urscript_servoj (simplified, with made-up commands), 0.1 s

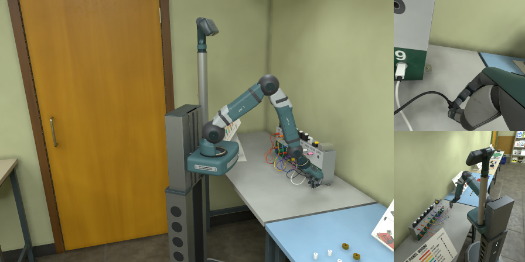R joints -21 43 120 -16 29, 526 215 39, -10 28 -96, 99 -3 -11, 0, tips 16 37 123, 16 57 124, 6 44 64. Torso joints 716. Base. Camera 574 -1373 812, -38 87 -30, 92 39 -3
servoj([-0.3742, 0.7468, 2.0888, -0.2872, 0.5110])
rq_move(255)
set_thumb([0.016, 0.037, 0.123])
set_index([0.016, 0.057, 0.124])
set_middle([0.006, 0.044, 0.064])
set_torso([0.716])
set_base([0.000, 0.000, 0.0000])

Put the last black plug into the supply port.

servoj([-0.3243, 0.7009, 2.1948, -0.3444, 0.4815])
set_thumb([0.020, 0.070, 0.105])
set_index([0.023, 0.025, 0.105])
set_middle([0.006, 0.045, 0.062])
set_base([0.000, 0.000, 0.0004])
